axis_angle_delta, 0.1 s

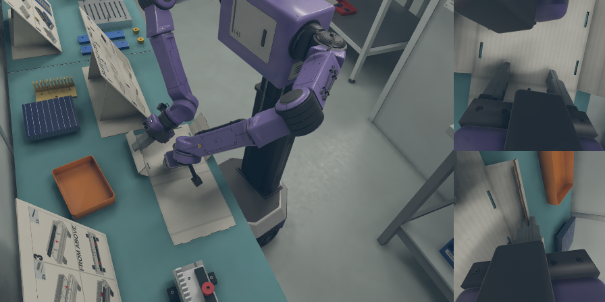R 548 -16 900, 75 -19 -63, 61 -16 78, 2. L 464 91 870, -12 -49 -86, -97 25 0, 66. Base. Camera 877 742 1820, -46 -47 -75, -78 61 10

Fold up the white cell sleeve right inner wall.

right position: 0.0 0.0 -1.2; rotation: -0.46 -0.88 -0.11 2.3; gripper: 0.3
left position: 0.0 0.0 -0.8; rotation: 0.24 -0.05 0.97 0.3; gripper: 6.6
base: 0.0 0.0 0.0
